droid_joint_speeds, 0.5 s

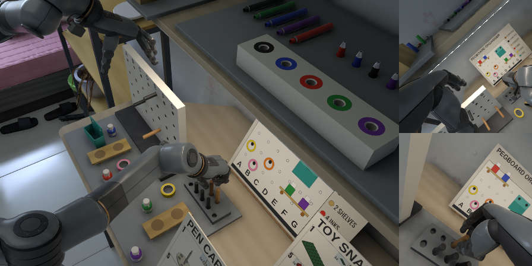R joints 74 48 -84 68 67 -42 43, 769 -205 86, 0 0 -100, 99 11 0, 18, tips 17 29 124, 25 64 125, 6 65 124, -13 40 66. L joints 97 32 -53 83 63 -99 65, 630 -38 432, 0 0 -100, -100 0 0, 96, tips 17 13 122, 29 -106 123, 6 -107 125, -18 -107 121. Torso joints 729. Camera 476 -727 921, 30 62 -73, 90 -44 0

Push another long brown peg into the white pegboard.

[0.00, 0.00, 0.00, 0.00, 0.00, 0.00, 0.00, 0.98, 0.000, 0.016, 0.000, -0.004, -0.017, 0.000, 0.000, -0.017, 0.000, 0.000, 0.000, 0.000, 0.00, 0.00, 0.00, 0.00, 0.00, 0.00, 0.00, 0.00, 0.000, 0.000, 0.000, 0.000, 0.000, 0.000, 0.000, 0.000, 0.000, 0.000, 0.000, 0.000, 0.000]
